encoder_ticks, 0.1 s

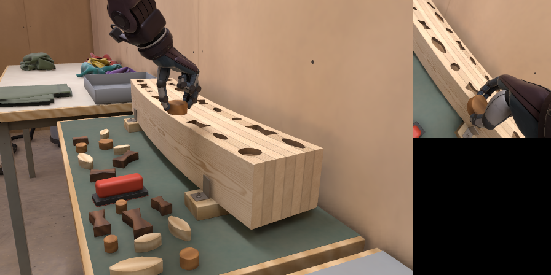R joints 3 102 -56 126 1 -31 103, 318 -385 961, 0 0 -100, 99 -15 0, 34, tips 12 15 104, 20 62 105, 5 62 105, -9 36 47, -18 35 43. Torso joints 791. Base. Camera -178 -921 1126, 70 64 -31, 68 -73 1
2086,3212,1406,3484,2057,1694,3221,34,12,15,104,20,62,105,5,62,105,-9,36,47,-18,35,43,791,0,0,2048

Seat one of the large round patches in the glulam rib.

2133,3247,1341,3363,1997,1848,3283,19,13,24,103,19,58,105,5,59,104,-9,35,48,-18,35,44,791,0,0,2048
